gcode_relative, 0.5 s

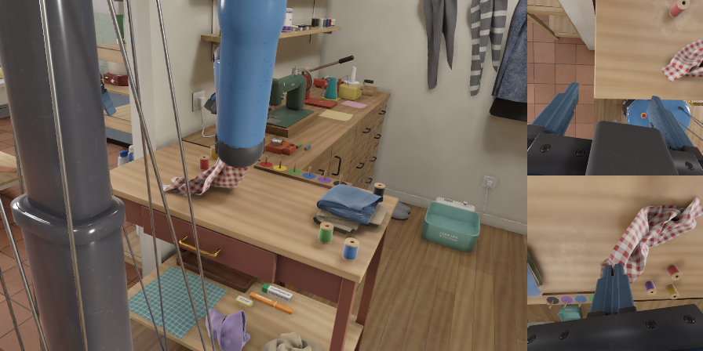R 434 29 1043, 20 4 -98, -18 98 1, 2. L 350 450 1065, 40 -6 -91, -14 -99 1, 94. Base. Camera -492 -530 1419, 82 40 -42, 46 -88 7

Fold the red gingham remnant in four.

T1 G91 G1 X0.5 Y0.2 Z1.7 A0.0 B0.0 C0.0 S0.0
T2 G91 G1 X-0.3 Y-0.3 Z1.1
